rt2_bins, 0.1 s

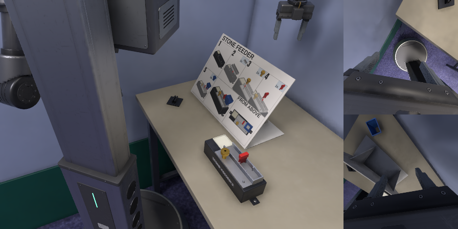R 499 -476 322, 0 -1 -100, 27 -96 1, 76. L 210 141 127, 18 -8 -98, -43 -90 0, 110. Base. Camera -554 -414 739, 72 28 -64, 35 -94 0

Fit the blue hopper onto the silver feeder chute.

0 128 128 128 128 128 128 78 128 128 128 128 128 128 0 128 128 133
